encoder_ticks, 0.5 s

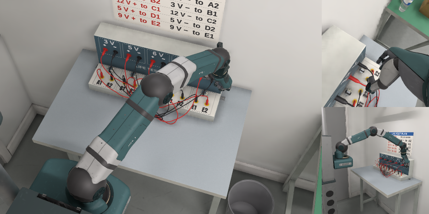R joints 22 57 63 50 74, 706 -215 174, 19 54 -82, 3 -83 -55, 32, tips 16 14 109, 16 79 110, 7 43 74. Torso joints 706. Base. Camera -316 -374 1517, 52 20 -83, 36 -93 0
2293,2691,2762,2618,2886,32,16,14,109,16,79,110,7,43,74,706,0,0,2048

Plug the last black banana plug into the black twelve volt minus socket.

2324,2474,3036,2562,2887,33,15,13,109,15,80,110,7,43,74,706,0,0,2048
